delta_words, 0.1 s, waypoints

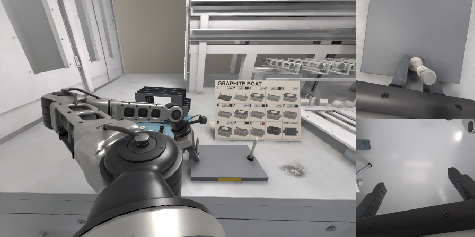R 243 237 -603, 0 100 0, -23 0 97, 110. L 72 399 436, 44 90 -3, -7 0 -100, 23. Base. Head 77 28. Camera 1260, 0 47 88, 100 0 0

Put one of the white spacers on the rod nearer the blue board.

R left 1 L up 1 ccw 1 open 15 B500500500 E499500
